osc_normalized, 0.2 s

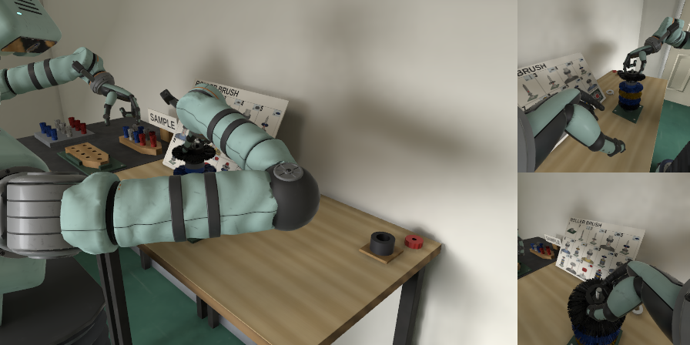R 491 5 209, -12 63 -76, 98 19 0, 25, tips 12 13 105, 12 65 105, 6 38 54. L 443 251 222, -36 -54 -77, -83 55 0, 41, tips 12 -2 104, 12 -76 106, 5 -37 62. Base. Camera -31 -766 537, 63 67 -39, 73 -68 0

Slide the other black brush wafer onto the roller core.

[0.003, 0.003, -0.047, 0.000, 0.000, 0.000, 0.75, 0.000, 0.000, 0.000, 0.000, 0.000, 0.000, 0.000, 0.000, 0.000, 0.000, 0.000, 0.000, 0.000, 0.000, 0.000, -0.03, 0.000, 0.000, 0.000, 0.000, 0.000, 0.000, 0.000, 0.000, 0.000, 0.000, 0.000, 0.000]
